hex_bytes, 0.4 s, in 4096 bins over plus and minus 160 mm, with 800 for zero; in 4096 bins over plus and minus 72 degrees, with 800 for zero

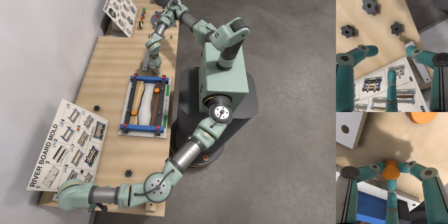R -99 978 797, 0 100 0, 100 0 -8, 24, tips 0 -22 146, 16 10 146, -17 10 146. L -323 854 -1, 0 100 0, -10 0 -100, 56, tips 0 36 147, 31 -18 147, -31 -18 147. Base. Camera 1002, -1 90 43, 100 1 0

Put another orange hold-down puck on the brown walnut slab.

803802727800800800EE78008008008008008008008008008008008008008008009B6800800800800800800800800800800800800
